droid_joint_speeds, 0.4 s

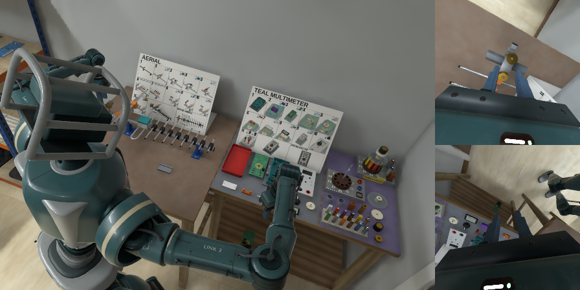R joints 110 66 -111 96 98 -87 141, 460 -381 182, 0 0 -100, -92 39 0, 32. L joints 43 82 -37 90 84 -96 130, 398 530 154, 0 0 -100, 82 58 0, 34. Torso joints 438. Base. Camera -141 -558 1056, 57 42 -71, 68 -73 11

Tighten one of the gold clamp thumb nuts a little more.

[0.00, 0.00, 0.00, 0.00, 0.00, 0.00, 0.00, 0.71, -0.01, -0.09, 0.01, 0.08, -0.05, 0.00, 0.70, 0.69, 0.000, 0.000, 0.000, 0.000]
